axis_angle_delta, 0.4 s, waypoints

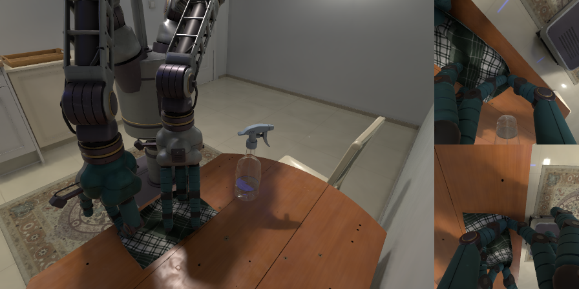R 647 -555 821, -1 0 -100, -100 -2 1, 0, tips 0 -15 233, 37 124 232, 0 12 236, -37 124 232. L 658 -356 820, 0 0 -100, -73 68 0, 0, tips 0 16 232, 37 -124 232, 0 -12 235, -37 -124 232. Camera 1115 -720 1354, -56 64 -53, 74 67 2

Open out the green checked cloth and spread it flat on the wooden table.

right position: 0.0 0.0 -0.1; thumb: 0.0 3.1 -1.6; middle: 0.0 -4.6 -2.7; ring: 0.0 0.0 -0.1
left position: 0.1 0.1 -0.1; rotation: -0.67 -0.74 -0.06 0.1; thumb: 0.0 -1.4 -0.6; index: 0.0 0.0 0.0; middle: 0.0 2.1 -1.0
